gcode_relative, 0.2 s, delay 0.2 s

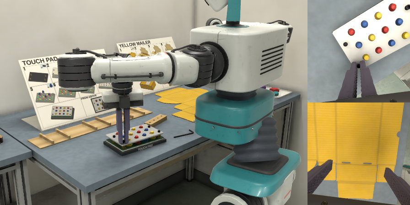R 332 -347 949, 0 0 -100, -97 23 0, 126. L 326 237 875, 0 0 -100, -58 -82 0, 8. Base. Camera -446 1027 1354, 60 -74 -30, -78 -63 0

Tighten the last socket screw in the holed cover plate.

T2 G91 G1 X0.0 Y0.0 Z0.0 A0.0 B0.0 C-1.7 S15.5
